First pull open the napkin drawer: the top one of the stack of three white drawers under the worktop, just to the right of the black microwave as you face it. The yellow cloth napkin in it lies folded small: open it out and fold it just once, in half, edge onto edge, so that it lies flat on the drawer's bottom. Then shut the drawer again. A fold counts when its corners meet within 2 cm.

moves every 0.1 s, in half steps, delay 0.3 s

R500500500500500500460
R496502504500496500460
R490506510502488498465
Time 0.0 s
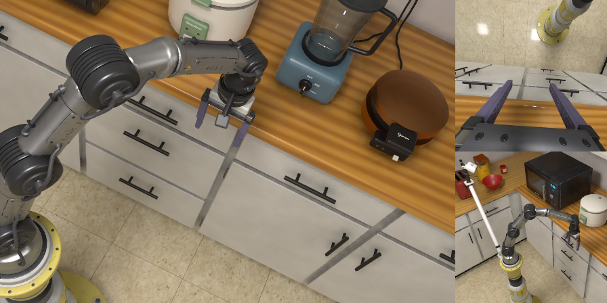C557 R545722393500600500408500539080e488635354

R482510518502480496500
R474514526502472494500
R470518530504466492500
R470516532504464492500
R470516532504464494500
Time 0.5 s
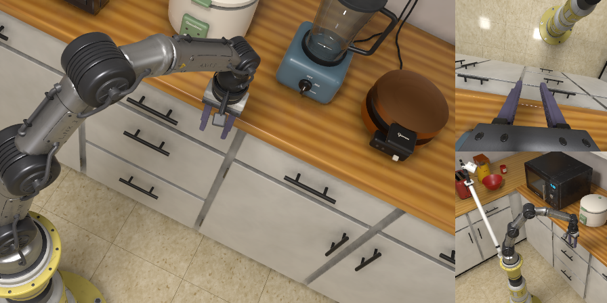C557 R542723395502600501404502529038e487634355

R468518532504464494500
R468520532504464492500
R468522532504464492500
R470524534504464494500
R470526534504464494500
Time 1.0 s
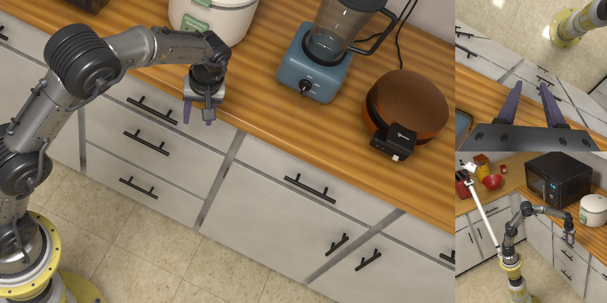C557 R534728404508599506400508496038e481633356

R468530532504466492500
R468532532506466490500
R470534532506466488500
R470536532506466486500
R470540534508466486500
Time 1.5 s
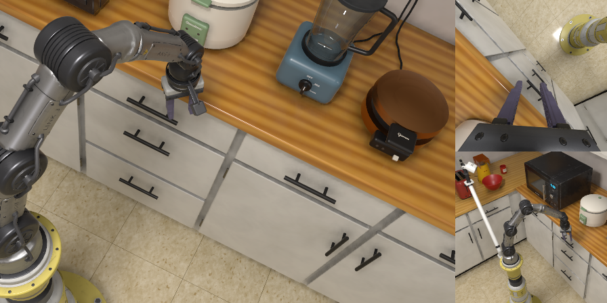C557 R525736413512598513408516464038e478634359

R468542534508466488500
R468546532506466488500
R470548534506468486500
R470548534508468486500
R468546532508466486500
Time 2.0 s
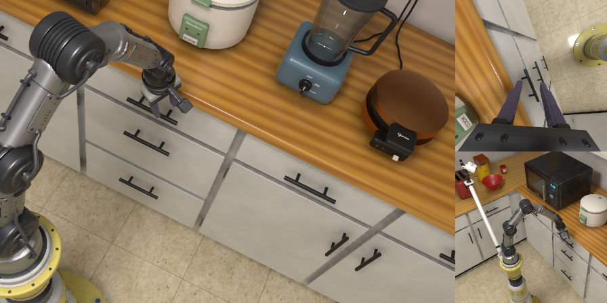C557 R517747422518595524427529438038e475636364

R468546532506466488500
R470544530506468488500
R476536526506474490500
R480528520504482492500e494524512
R486518512502488496500e494520502
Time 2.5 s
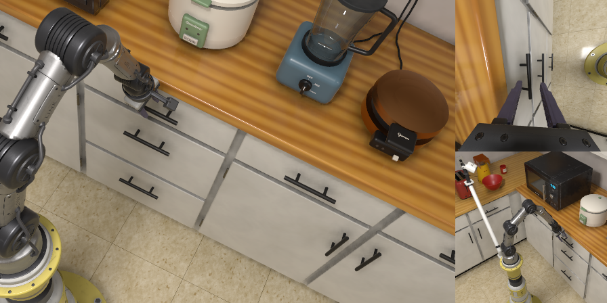C557 R509760431521591535454541421038e475642372

hold
hold
hold
R500502500502500500494
R510514506502502500500
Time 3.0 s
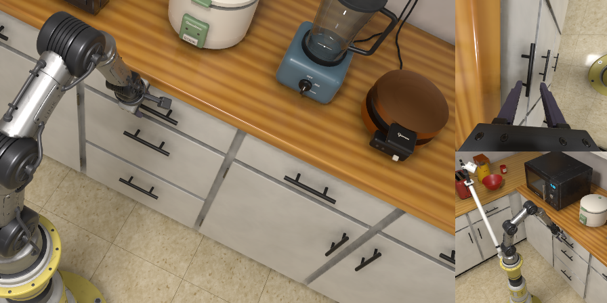C557 R505765435521589540467545417038e474647375

R522528512504504498494
R526534514504504498494e520528526
R524534514504504498496e520526528
R518530514502502498500
R512528514
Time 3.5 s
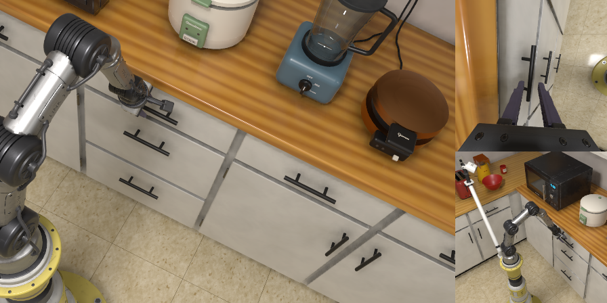C557 R508769437522588542466547419026e476650377

R508528512
R508524512
R504516508
hold
hold
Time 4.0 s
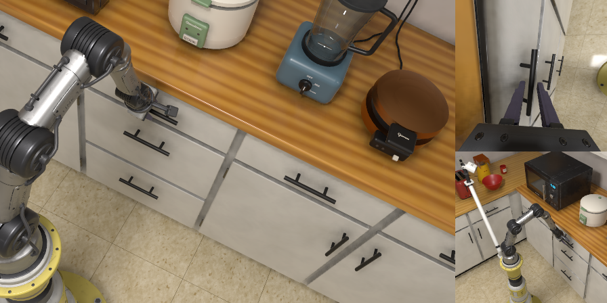C557 R512777440523588542465548419026e481657384

R500500500500500500494
hold
R500500500500500500494
hold
R500500500500500500495
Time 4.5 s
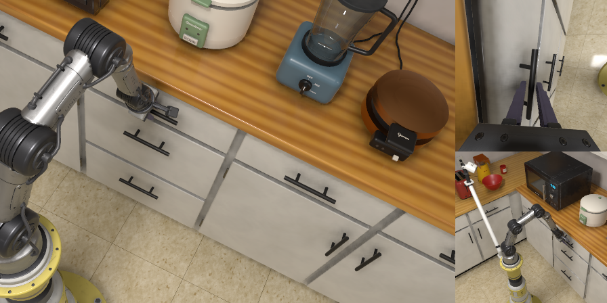C557 R513778441523587542465548420020e481659385

hold
R500498500500500500496
hold
hold
hold
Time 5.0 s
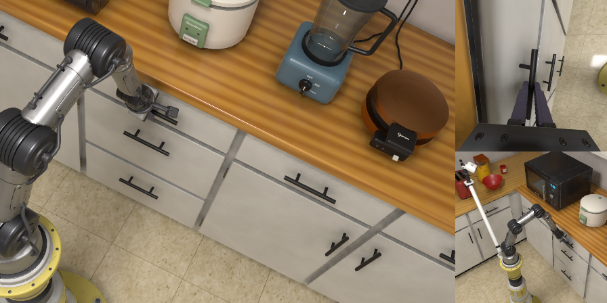C557 R513778441523588542465548420012e482659385

hold
hold
hold
hold
R490498478496500502500
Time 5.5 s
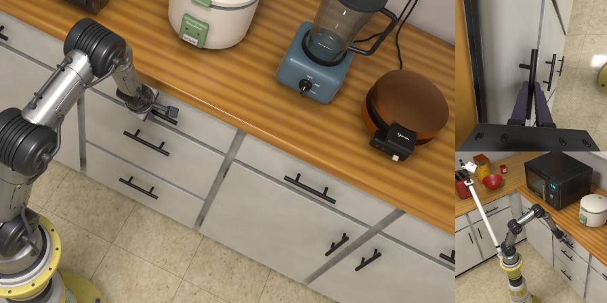C557 R513778441523588542465548420012e481659385

R480498456492500504500
R469498430488500506500
R463498418486500506500
R461498410484500508500
R461498410484500508500
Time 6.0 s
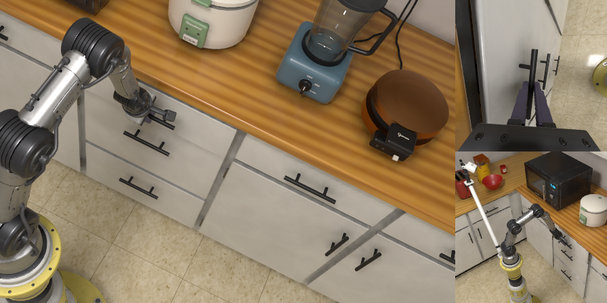C557 R510778435522589539465545418012e481657383

R461498410484500508500
R461498412486500508500
R461500412486500508500
R461500412486500506500
R461500410484500506500
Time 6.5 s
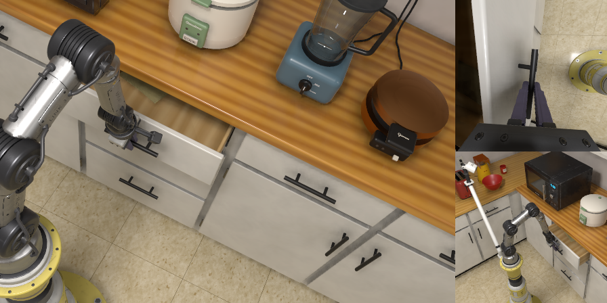C557 R500778412516595527463531413012e478650375

R461500410486500508500
R461500412486500508500
R463500412488500508500
R461500412488500506500e500488478
R463500412488500506500e500492478
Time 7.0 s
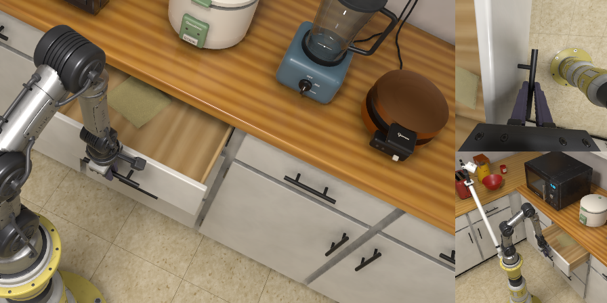C557 R490778389510598516461519410012e475646367

R463500414490500506500
R465500418492500506500
R469500432492500504500
R478500450494500502500
R488500472496500502500e496500484
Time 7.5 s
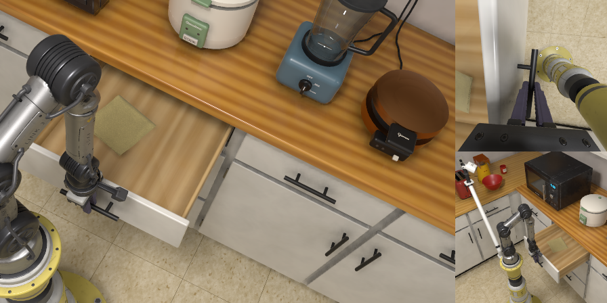C557 R480778366506600508461509408012e475643359

hold
hold
R500502500498500502510
R500502500500500502509
R502500502500500500500
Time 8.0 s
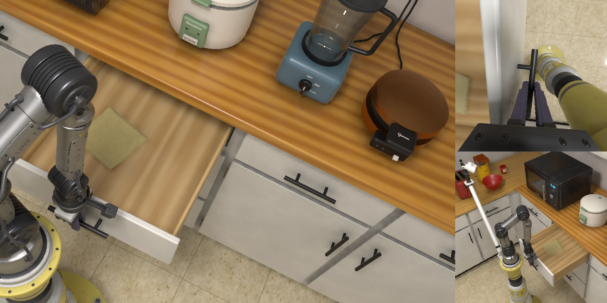C557 R476778357504600504461506408012e474643354

hold
R502496502
R502478502
R500456502
R500432500
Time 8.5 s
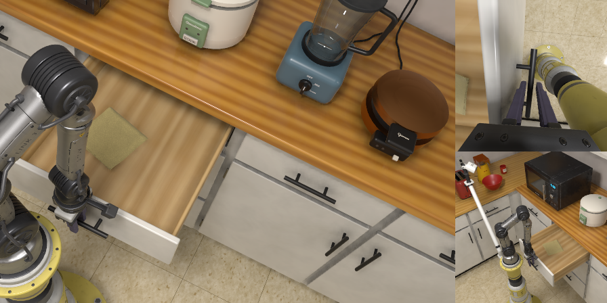C557 R476778356503600504461505408021e474643354

R500414500e401444395
R500404502e381462371
R498404512500498500509e391486381
R492430540498490500500e445502430
R487458572498482502500e502504492
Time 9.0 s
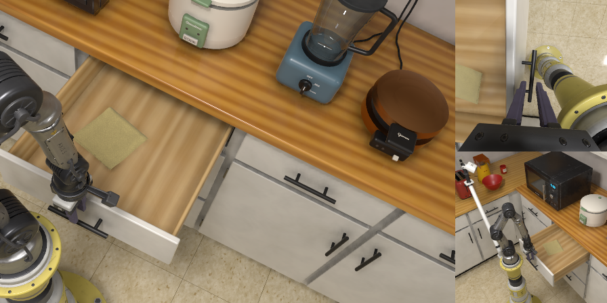C557 R476761357504600504461505408021e460631339

R483484592498478502500e536500544
R481500600498478502500e543502572
R479508602498476502500
R481508602498476502500
R481510602498476502500
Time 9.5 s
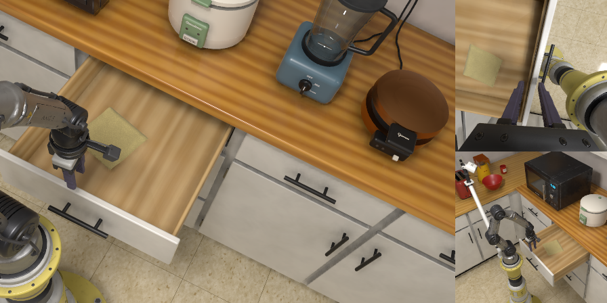C557 R473748373503600503473504404030e449630326

R481514602500476504500
R485526598500476504500
R491542590500478502500
R499564576500482500500
R507582560500486500500
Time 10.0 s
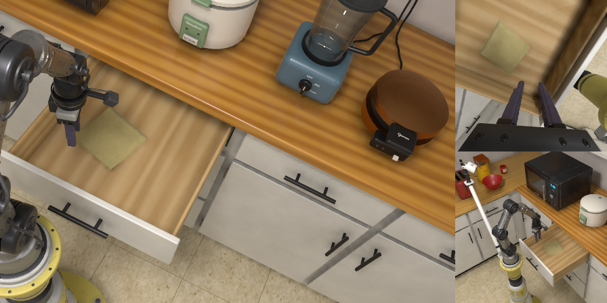C557 R468750400501600501495501400030e456633350

R512588544500488502500
R514586536502490502500
R512572526502492500500
R508550518
R504526508500498500500
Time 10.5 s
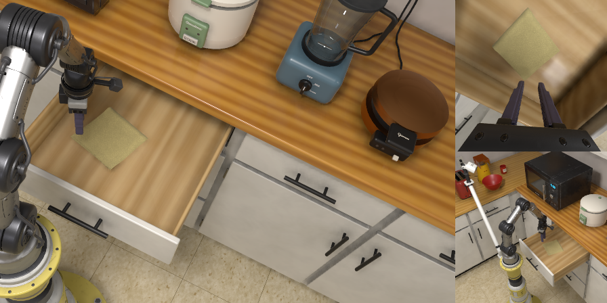C557 R469769417500600499510499401030e460645375

hold
hold
hold
R496518504
R492536506
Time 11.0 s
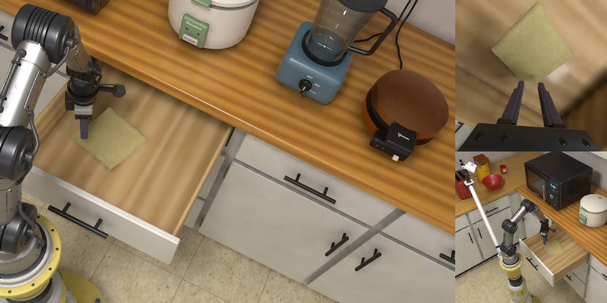C557 R470779420500600499513499401030e462654384

R492538506
R494530504
R496524502
R498516500
R500508502
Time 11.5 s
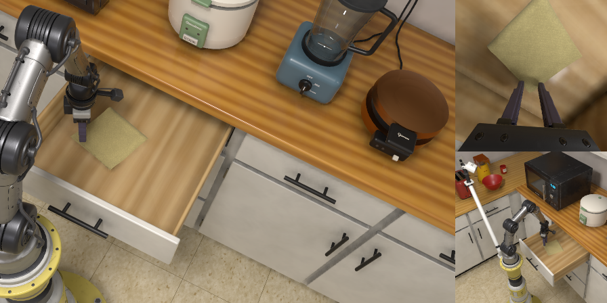C557 R469785421500600499513499401030e462658387

R500502500
hold
hold
hold
R496502502500510500500
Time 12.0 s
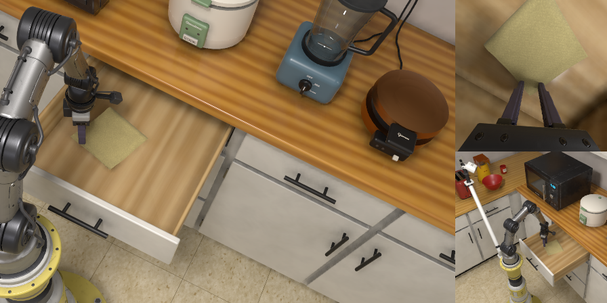C557 R469788421500600500513500401030e462660389

R490504506500522500500
R486504510500532500500
R482504512500542500500
R482506512500548500500
R486506512500548500500
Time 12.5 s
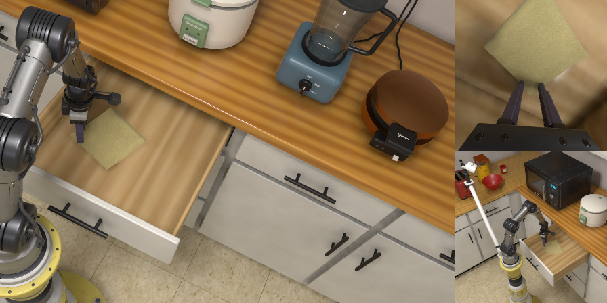C557 R467788423500600500503500400030e462660390

R488504512500550500500
R490504512500550500500
R494506510500550500500
R496506508500550500500
R498504506500550502500
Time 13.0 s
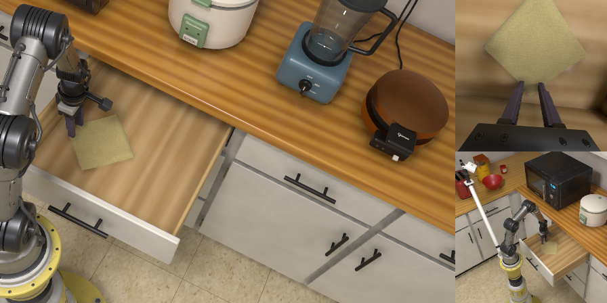C557 R464788426500600500460500409030e459661391

R500504504500548502500
R502506504500548500500
R504506502500546500500
R504504498500536500500
R504506496500526500500
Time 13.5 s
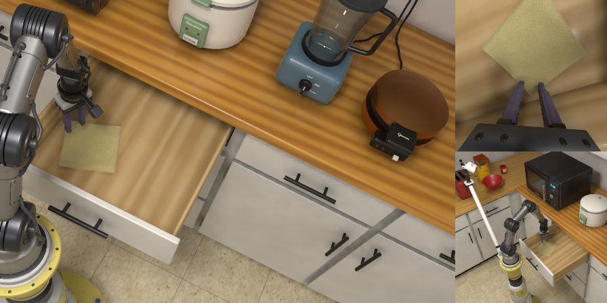C557 R463788428500600500424500436030e459662392

R502506498500514500500
R502504498498506500500
hold
hold
hold
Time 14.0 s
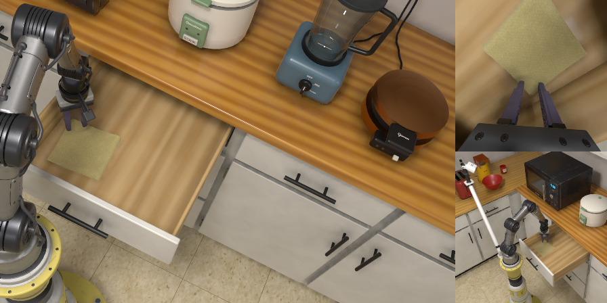C557 R464788428500600500410500456030e459662392

R500506498
R500508498500500500492
hold
R500508496500500500492
hold
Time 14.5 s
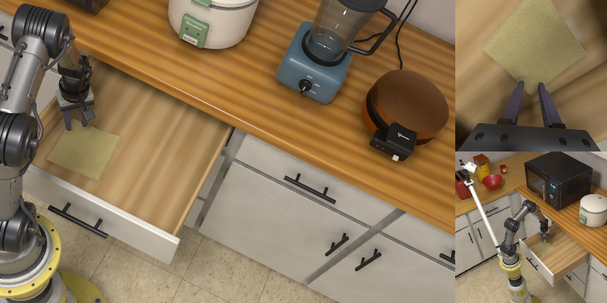C557 R464788428500600500410500457030e459662392

R500508496498500500493
hold
R500508496500500500497
hold
R500508494498500500497
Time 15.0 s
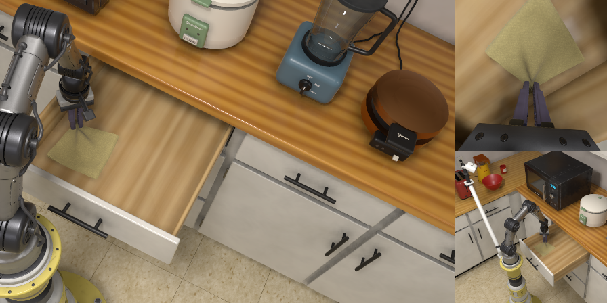C557 R464788429500600500410500457009e459662392

hold
hold
hold
hold
R500500500500500500500
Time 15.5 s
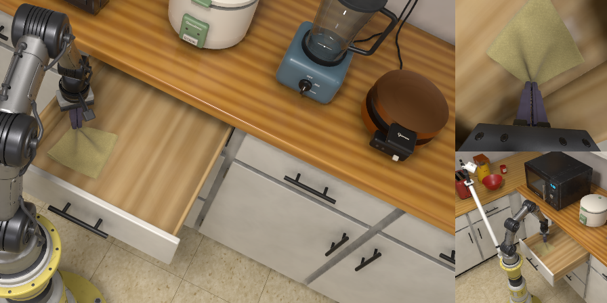C557 R464788429500600500410500457002e459662392

hold
hold
hold
hold
R500500500
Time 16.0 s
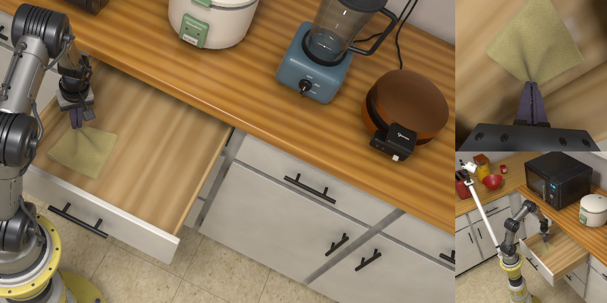C557 R464788429500600500410500457002e459662392

hold
hold
hold
R500500500500500500533
hold
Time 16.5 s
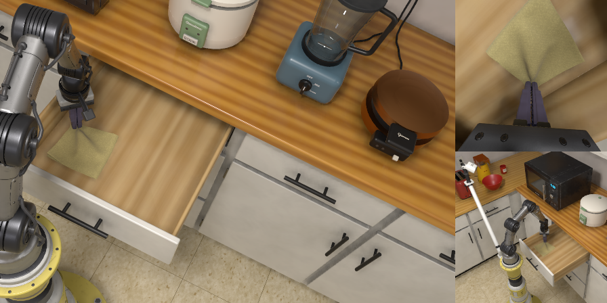C557 R464788429500600500410500457002e459662392

hold
hold
hold
hold
hold
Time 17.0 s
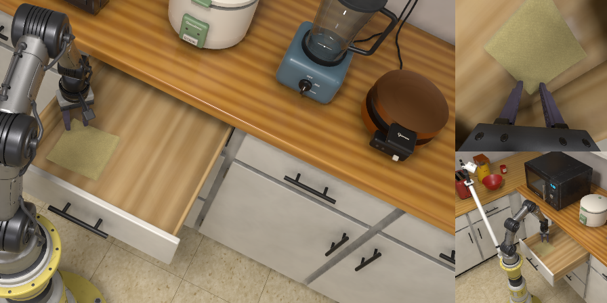C557 R464788429500600500410500457035e459662392

hold
R500500500500500500492
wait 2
R500502500500500500492
hold
R500500500500500500492
hold
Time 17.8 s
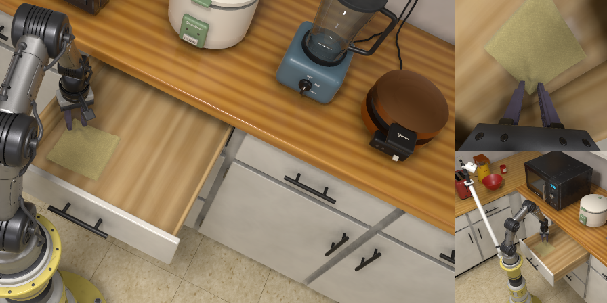C557 R464788429500600500410500457027e459662392

R500500500500500500496
hold
R500502500500500500497
hold
R500500500
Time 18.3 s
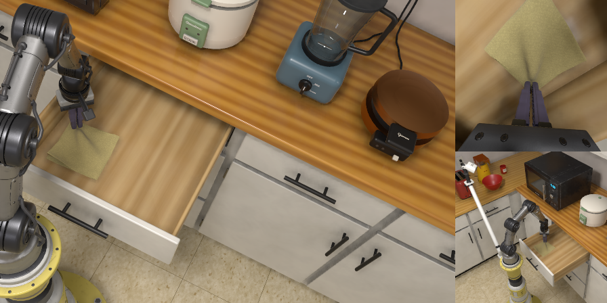C557 R464788429500600500410500457004e459662392

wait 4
R500502500
hold
R500502500
hold
hold
R500508498500500500530
R500514496
R500514494
hold
R498516492
R498518492496500500492
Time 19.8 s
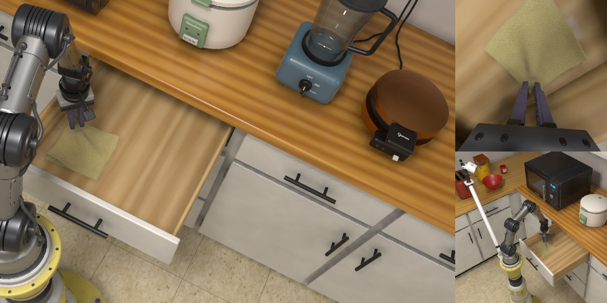C557 R464788429500600501410500457020e459662392

hold
R498518492498500500492
hold
R500518492498500500493
hold
